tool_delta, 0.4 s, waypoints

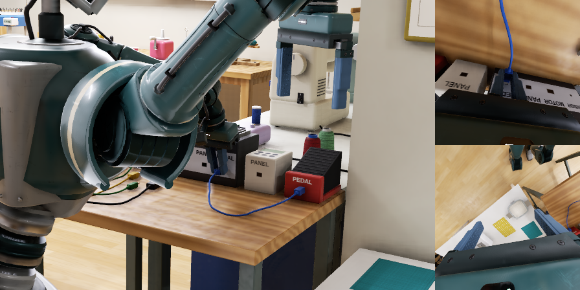R 143 168 1066, 0 100 0, -58 0 81, 110. L 19 448 1668, 17 94 30, -87 0 49, 15. Base. Camera 501, 1 23 97, 100 -3 0

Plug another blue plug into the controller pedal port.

R500500500 L494501502499501499485 B500500500
